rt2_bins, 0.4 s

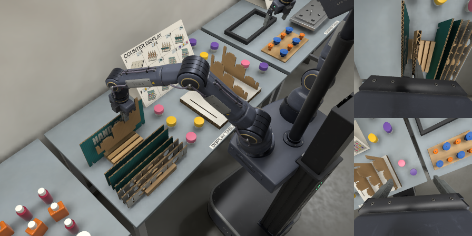R 434 -336 329, 20 -3 -98, -15 -99 0, 110. L 468 537 185, 0 0 -100, -98 -17 0, 5. Base. Camera -310 854 1183, 50 -38 -78, -61 -79 0

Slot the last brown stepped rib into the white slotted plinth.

0 128 128 128 128 128 128 0 125 106 178 124 131 150 255 128 128 128
